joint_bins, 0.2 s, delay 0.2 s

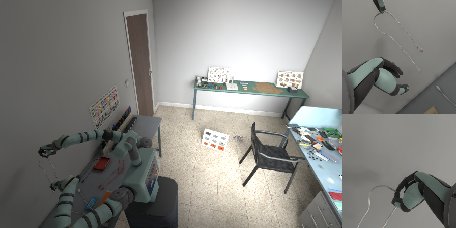R joints 123 17 -62 49 79 -79 94, 637 141 1307, 39 35 -85, 92 -7 39, 0, tips 15 32 91, 17 44 92, 5 37 55. L joints 91 90 -60 131 84 -84 96, 501 246 1145, 34 0 -94, -94 -1 -34, 28, tips 13 -19 104, 18 -60 105, 4 -60 106. Torso joints 236. Base. Camera -353 714 2147, 18 -81 -55, -98 -21 -1

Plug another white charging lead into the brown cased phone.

128 129 128 129 128 128 128 2 128 128 128 128 128 128 128 128 128 128 128 128 128 128 127 128 88 128 128 128 128 128 128 128 128 128 128 128 103 128
